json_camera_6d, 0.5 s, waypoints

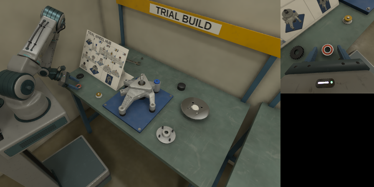R -448 -63 1218, 70 38 60, 17 73 -66, 68. Base. Camera 882, 1 -68 -73
{"arm": {"position": [-0.448, -0.063, 1.218], "rotation": [0.692, -0.569, -0.444, 0.171, 0.727, -0.665], "gripper": 0.068}, "base": [0.000, 0.000, 0.000]}

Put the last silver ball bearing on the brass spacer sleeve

{"arm": {"position": [-0.443, -0.058, 1.223], "rotation": [0.693, -0.568, -0.444, 0.171, 0.727, -0.665], "gripper": 0.068}, "base": [0.000, 0.000, 0.000]}
